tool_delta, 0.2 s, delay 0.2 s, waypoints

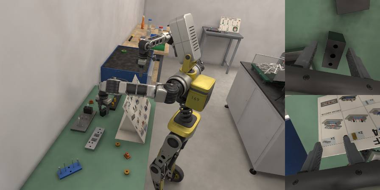R 49 608 1201, 0 100 0, -14 0 -99, 44. L -203 878 1082, 0 100 0, 86 0 -52, 60. Base. Camera 910, 5 55 83, 100 -9 0

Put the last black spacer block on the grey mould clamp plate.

R500500500500500501500 L500500500500500502460 B500500500
